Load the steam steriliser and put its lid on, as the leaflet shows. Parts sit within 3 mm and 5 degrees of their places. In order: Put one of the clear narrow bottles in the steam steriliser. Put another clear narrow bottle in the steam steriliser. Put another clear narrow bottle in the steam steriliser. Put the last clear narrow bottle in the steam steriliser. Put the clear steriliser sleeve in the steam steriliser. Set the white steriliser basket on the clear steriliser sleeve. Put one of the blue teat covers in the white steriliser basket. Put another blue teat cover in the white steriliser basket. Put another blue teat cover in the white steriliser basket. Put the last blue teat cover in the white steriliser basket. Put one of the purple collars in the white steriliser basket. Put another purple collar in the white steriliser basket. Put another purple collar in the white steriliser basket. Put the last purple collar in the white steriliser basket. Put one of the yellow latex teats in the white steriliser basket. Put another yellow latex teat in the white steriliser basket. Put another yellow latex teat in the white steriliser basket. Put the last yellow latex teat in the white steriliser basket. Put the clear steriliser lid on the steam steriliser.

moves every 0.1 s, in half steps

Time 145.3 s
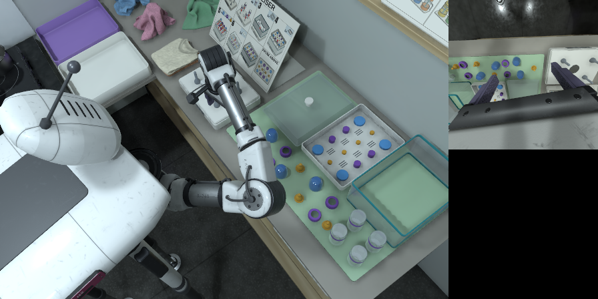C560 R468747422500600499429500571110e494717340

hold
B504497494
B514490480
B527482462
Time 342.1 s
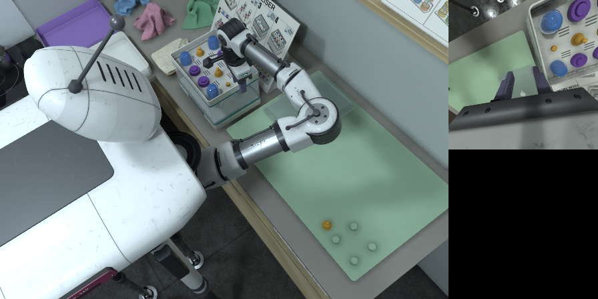C560 R481756451500600501458499591040e530698377

R560518402
R562522403
R561522405498500499500
R561524405e492522378
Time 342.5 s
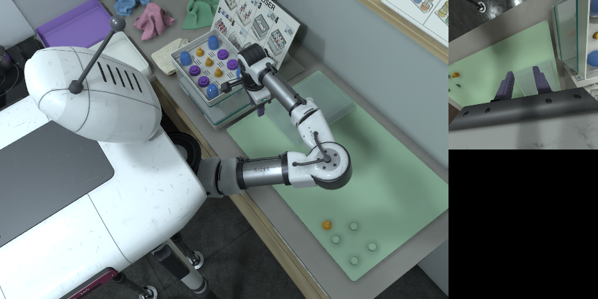C560 R494760430500600501458499591040e532703351

R561528405e481522377
R559530404e472530378
R560532406e463532382
R559532408e454530387
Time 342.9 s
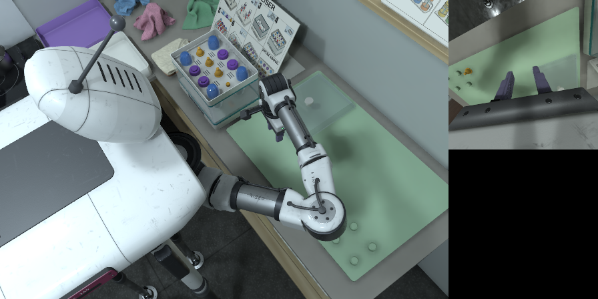C560 R506767410500600501458499591040e527709324

R557534407498500499500e448530393
R558536406e440530400
R557538407e435524407
R557540407498500499500
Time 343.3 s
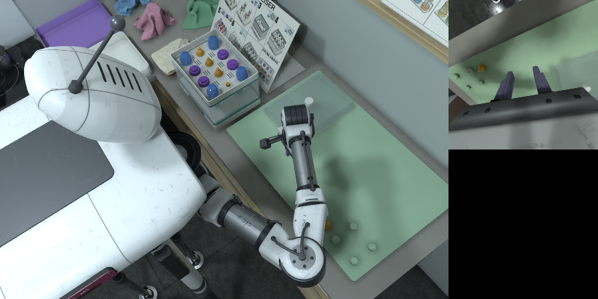C560 R518775390500600501457499590040e514716302

R556542409
R556544409
R556546411e438520448
R556550411e445518456
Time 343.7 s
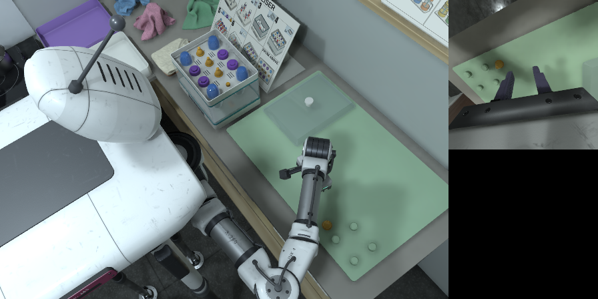C560 R530784371500600501457499590040e499722288

R554552415e449520466
R548554423498500499500e461524476
R540556435e469524482
R526552457e481520489
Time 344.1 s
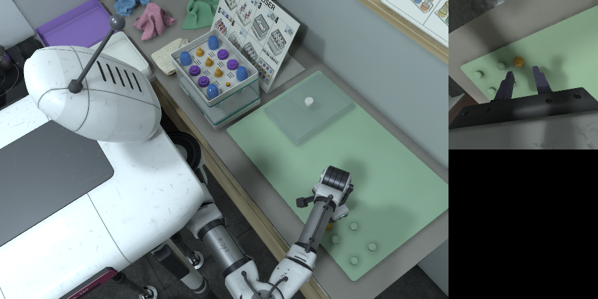C560 R540796355499600500457500590040e490727282

R514544478
R505526494
R503512499
hold
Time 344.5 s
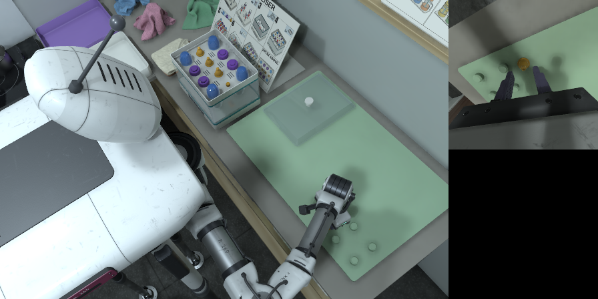C560 R541801354500600500457500590040e489729281

hold
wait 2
R499522502
R497542501
R497548501
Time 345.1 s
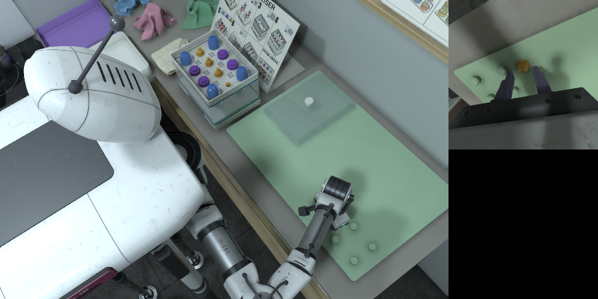C560 R541806354500600500457500590040e489732281

R500542500
R500528500
R500512500
hold
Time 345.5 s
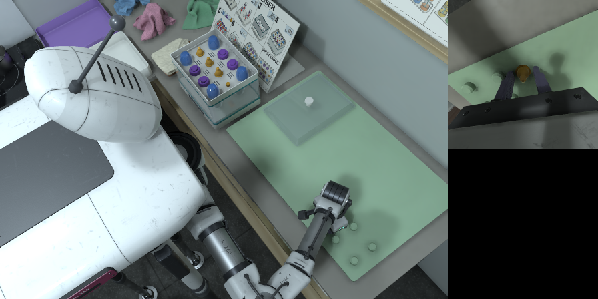C560 R541812354500600500457500590040e489736282

hold
R500500500500500500460
hold
hold
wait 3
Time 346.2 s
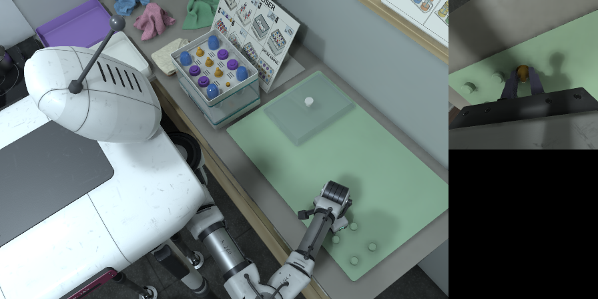C560 R541812354500600500457500590023e489736282

hold
hold
R498478504
R493454510500502500500e503472497
R479436532500504500500
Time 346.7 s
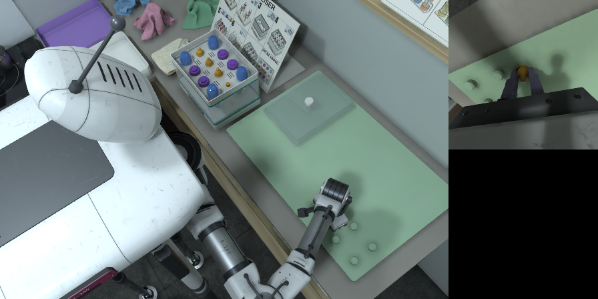C560 R540807355500600500458500591023e490733282

R466430557500506500500
R456434572500508500500
R450442581501512503500e549480533
R448448586501512503500e555482538
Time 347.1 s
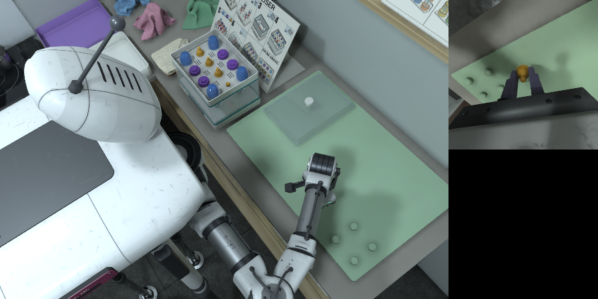C560 R531793369500600500464500593023e497728286

R447452588500512500500e562486548
R444458589500512500500e566490558
R444460589502514501500e569488566
R444462591502514501500e569484580
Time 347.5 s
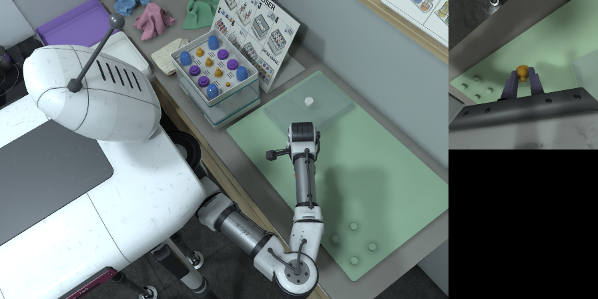C560 R520784388500600499473501596023e511725298

R441464592502512501500e569484586
R443464593502512501500
R443470593502512501500
R445468593502514501500
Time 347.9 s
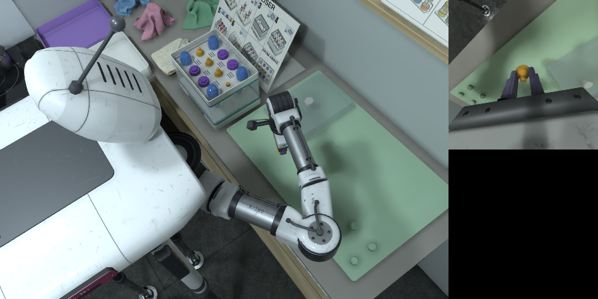C560 R508776408500600500482500598023e525721319

R443470593500514500500e547476620
R441472592500512500500e537470622
R440474594502512501500e525472623
R442476594502512501500
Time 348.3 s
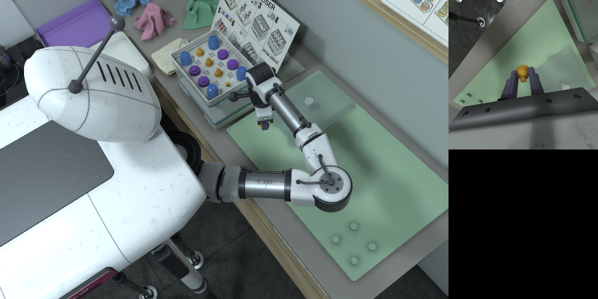C560 R495770427500600500492501600023e533715346

R442478594502512501500
R440480594502514501500
R440482594502514501500e488482618
R442484594502512501500e478480617
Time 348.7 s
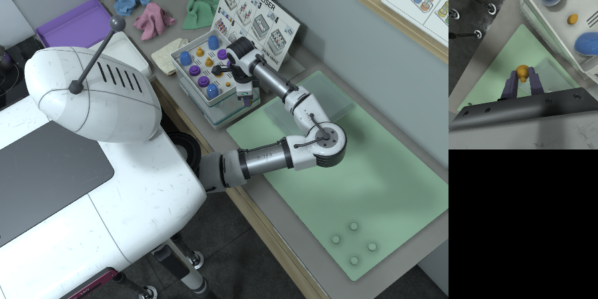C560 R483766448500600500502500600023e533711373

R442488594500510500500e470484614
R443496593500508500500e465490607
R447504584502506501500e465500592
R460516565e472508566
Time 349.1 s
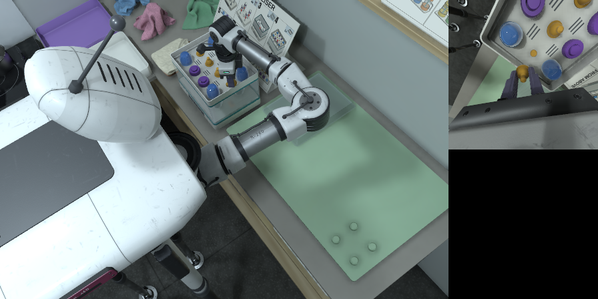C560 R470765467500600499508501600023e526709396

R474528543e480512544
R488528521
R497520507
R500510500
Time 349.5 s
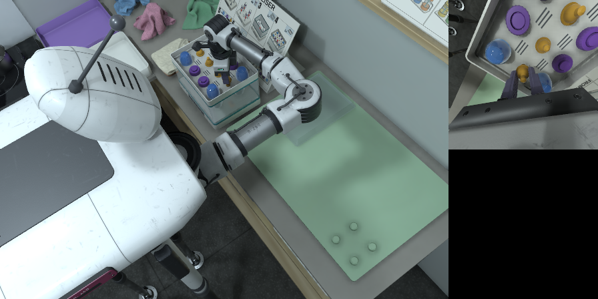C560 R467770473500600500508500600023e523712402

hold
hold
hold
R502514501
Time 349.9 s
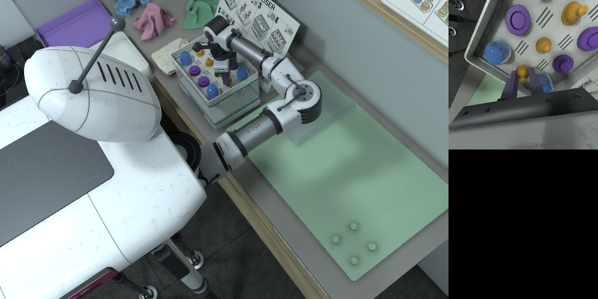C560 R467770473500600500508500600023e523712402

R502528501500502500500
R500528500
R499520497
R500510500
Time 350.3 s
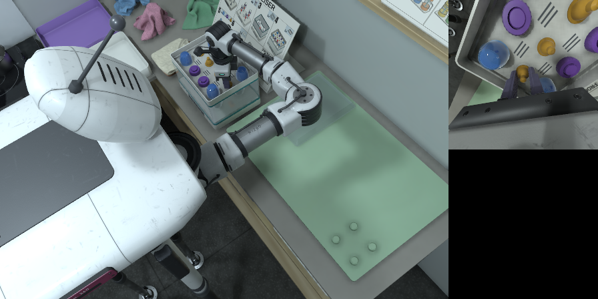C560 R467776473500600500509500600023e523715402

R500504500
R500502500
hold
hold
R500500500500500500517
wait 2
